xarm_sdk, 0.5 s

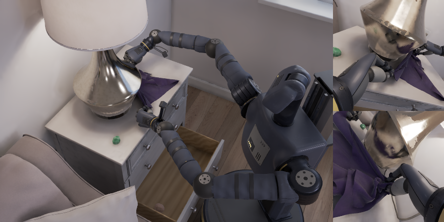R 491 -687 793, 52 -4 -85, 71 57 41, 0, tips 13 36 125, 24 46 124, 6 49 126, -10 43 56, -22 42 51. L 463 -406 782, -33 -81 -49, -92 38 -1, 0, tips 17 -43 125, 25 -51 126, 6 -46 125, -10 -43 56, -22 -42 51. Camera 692 661 2007, -19 -63 -75, -96 28 1
right.set_servo_cartesian([490.7, -687.3, 792.7, 154.2, 18.8, 119.7])
right.set_gripper_position(0)
right.move_thumb(13.5, 36.0, 125.3)
right.move_index(24.2, 46.4, 124.3)
right.move_middle(6.4, 49.1, 126.1)
right.move_ring(-9.8, 43.0, 55.9)
right.move_little(-21.6, 41.7, 51.1)
left.set_servo_cartesian([462.5, -406.2, 781.7, -179.0, -60.3, -113.3])
left.set_gripper_position(0)
left.move_thumb(16.8, -43.3, 124.7)
left.move_index(24.8, -51.3, 126.0)
left.move_middle(6.3, -46.0, 125.1)
left.move_ring(-10.5, -42.9, 55.8)
left.move_little(-21.9, -41.9, 51.1)

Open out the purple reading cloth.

right.set_servo_cartesian([494.7, -688.8, 791.6, 154.1, 19.1, 119.6])
right.move_thumb(19.2, 74.4, 106.2)
right.move_index(17.7, 30.9, 116.3)
right.move_middle(3.5, 30.5, 114.9)
right.move_ring(-10.0, 43.2, 55.7)
right.move_little(-21.2, 41.7, 51.1)
left.set_servo_cartesian([463.6, -406.5, 781.1, -178.9, -60.3, -113.2])
left.move_thumb(19.5, -77.4, 106.0)
left.move_index(18.4, -32.6, 117.4)
left.move_middle(3.4, -31.0, 114.5)
left.move_ring(-10.7, -43.0, 55.8)
left.move_little(-21.2, -41.1, 51.8)
